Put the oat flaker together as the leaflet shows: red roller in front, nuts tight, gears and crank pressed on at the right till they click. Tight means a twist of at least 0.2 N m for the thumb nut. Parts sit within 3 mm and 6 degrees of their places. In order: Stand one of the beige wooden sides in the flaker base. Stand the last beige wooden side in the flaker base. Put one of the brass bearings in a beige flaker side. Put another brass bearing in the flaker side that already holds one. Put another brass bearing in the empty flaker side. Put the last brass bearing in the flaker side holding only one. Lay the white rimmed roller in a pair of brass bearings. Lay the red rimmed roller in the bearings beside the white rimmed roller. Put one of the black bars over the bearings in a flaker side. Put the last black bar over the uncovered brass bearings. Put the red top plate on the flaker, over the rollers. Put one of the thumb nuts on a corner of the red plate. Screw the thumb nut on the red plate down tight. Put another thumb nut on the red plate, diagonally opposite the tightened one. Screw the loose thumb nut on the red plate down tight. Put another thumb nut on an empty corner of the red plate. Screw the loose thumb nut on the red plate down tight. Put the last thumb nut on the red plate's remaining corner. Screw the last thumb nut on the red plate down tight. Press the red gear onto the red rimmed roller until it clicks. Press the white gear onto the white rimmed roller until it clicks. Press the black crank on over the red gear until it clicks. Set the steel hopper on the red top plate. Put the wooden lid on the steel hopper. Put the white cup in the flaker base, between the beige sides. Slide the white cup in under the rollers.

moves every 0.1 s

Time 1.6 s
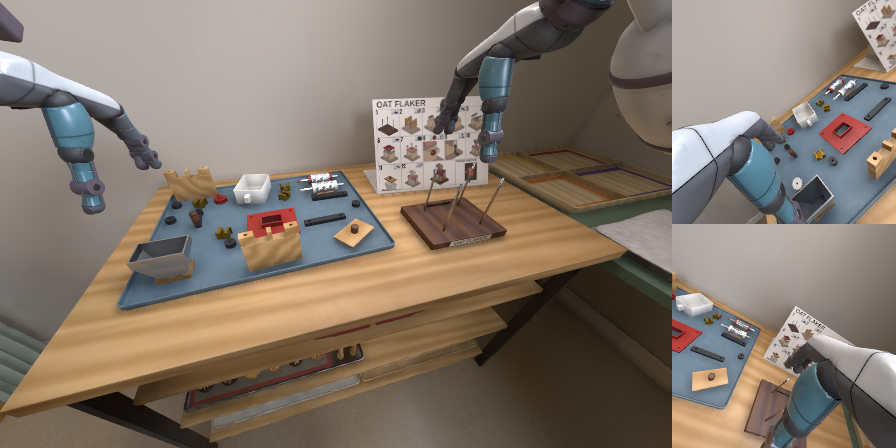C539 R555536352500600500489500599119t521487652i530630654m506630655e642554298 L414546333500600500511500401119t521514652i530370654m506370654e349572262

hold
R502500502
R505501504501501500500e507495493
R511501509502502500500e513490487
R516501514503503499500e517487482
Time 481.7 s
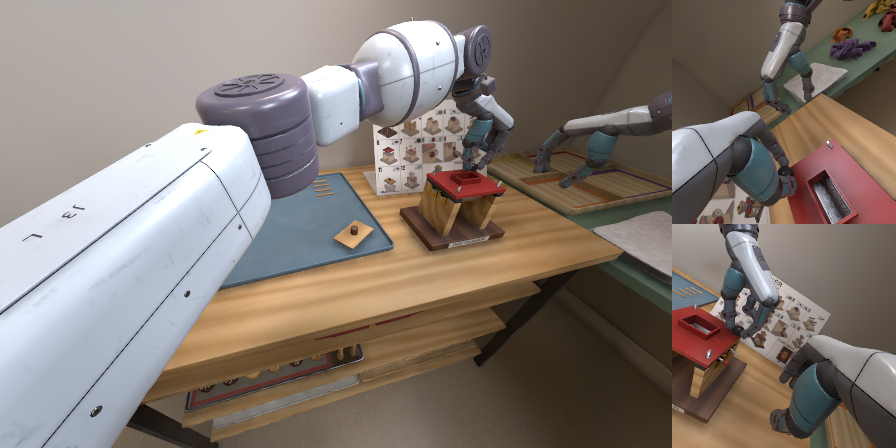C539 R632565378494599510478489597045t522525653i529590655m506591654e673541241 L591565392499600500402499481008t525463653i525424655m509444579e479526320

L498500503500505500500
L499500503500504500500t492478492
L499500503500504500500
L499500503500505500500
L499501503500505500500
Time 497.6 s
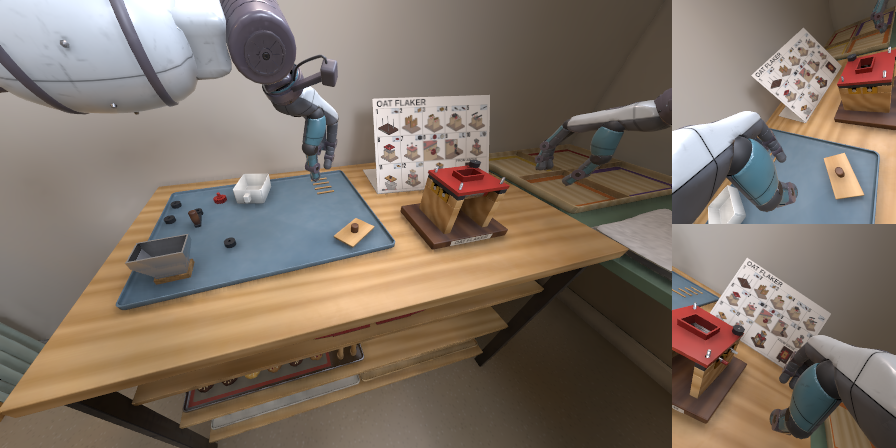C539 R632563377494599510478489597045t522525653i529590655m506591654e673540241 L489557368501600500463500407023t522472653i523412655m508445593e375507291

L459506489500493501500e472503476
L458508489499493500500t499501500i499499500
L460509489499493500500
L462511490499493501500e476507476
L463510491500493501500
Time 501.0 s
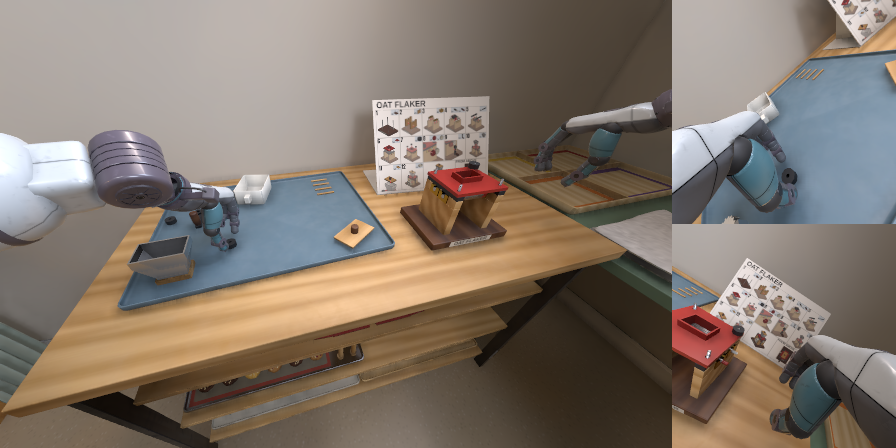C539 R632564377494599510478489597045t522525653i529590655m506591654e673541241 L434595353500600500497500400024t521473653i522411655m508445593e342530255

L500503501
hold
hold
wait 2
L499501500
L499503500
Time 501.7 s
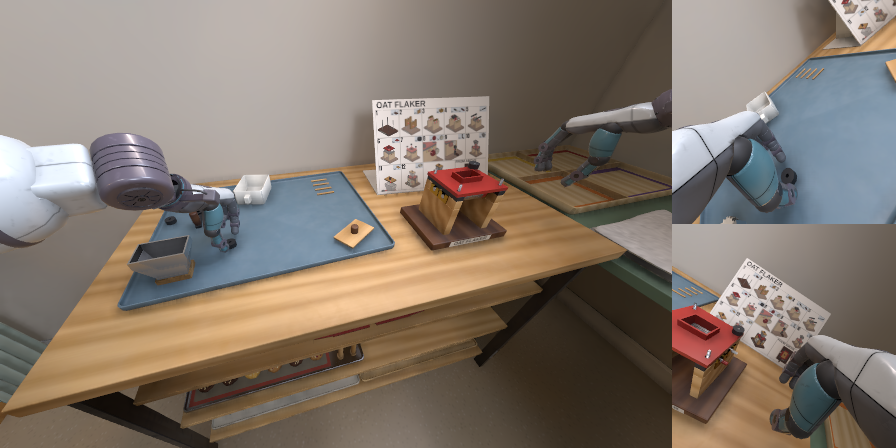C539 R632564377494599510478489597045t522525653i529590655m506591654e673541241 L434596354500600500497500400024t521473653i522411655m508445593e342531255

L499505500
L500505500
L500505501e500499501
L500504501
hold
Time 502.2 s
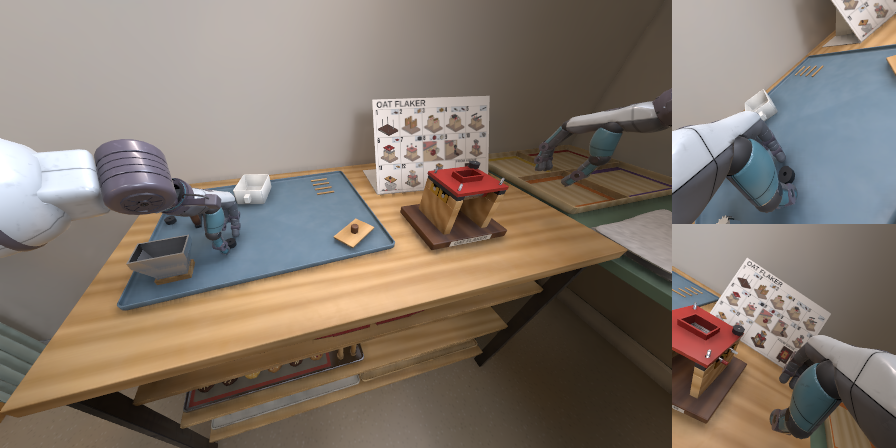C539 R632563377494599510478489597045t522525653i529590655m506591654e673540241 L434598354500600500497500400024t521473653i522411655m508445593e342531255

L500501500
hold
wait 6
L500500499t500498500i500502500
L499501498i500504500
Lt500495500i501507500
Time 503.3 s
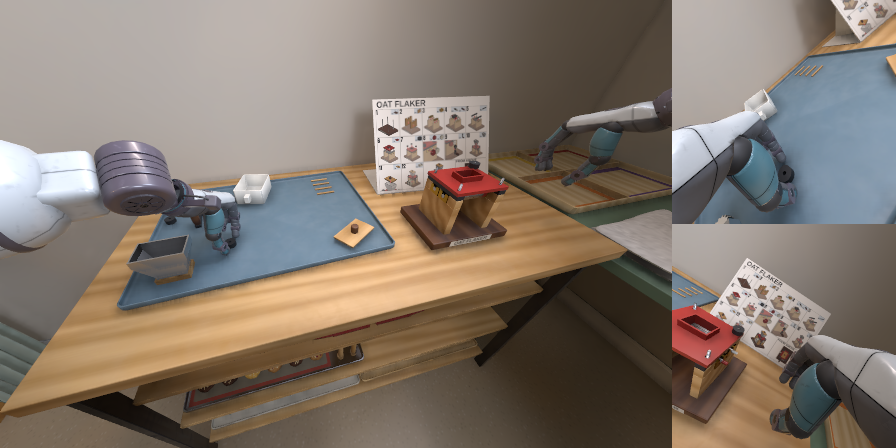C539 R632563377494599510478489597045t522525653i529590655m506591654e673540241 L434598353500600500497500400022t521472653i522413655m508445593e342531255

Lt500495500i501507500
Lt500495500i501508500
Lt500496500i501507500
Lt500496500i501508499
Lt500496500i501508499
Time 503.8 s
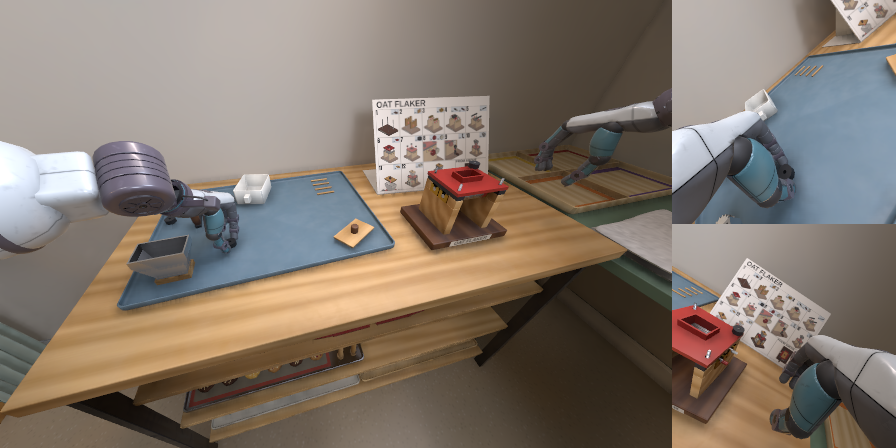C539 R632563377494599510478489597045t522525653i529590655m506591654e673540241 L434598353500600500497500400012t521466653i523422656m508445593e342531255

Lt500499499i500504499
Lt501495498i501506498m500500499
Lt501491497i501509497m500501496
Lt501489498i501510497
Lt501490498m500500496
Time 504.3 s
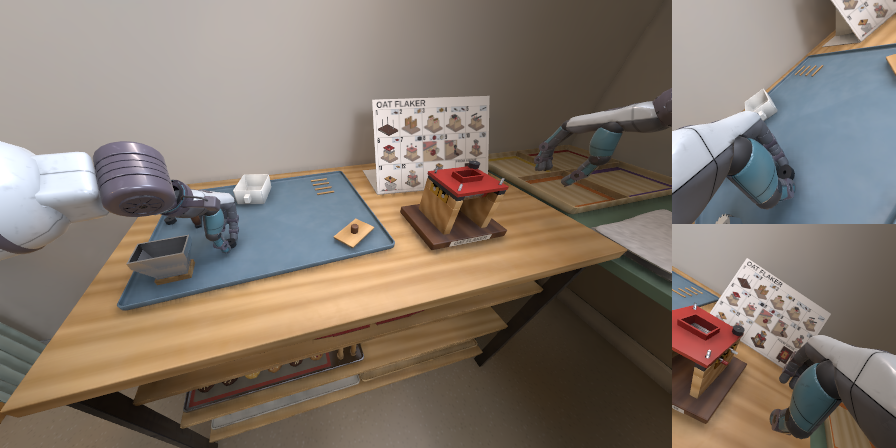C539 R632563377494599510478489597045t522525653i529590655m506591654e673540241 L434598353500600500497500400010t521465653i524424655m508446590e342531255

Lm500500496
Lm500500496
Lm500500496
hold
Lt502491498m500500496
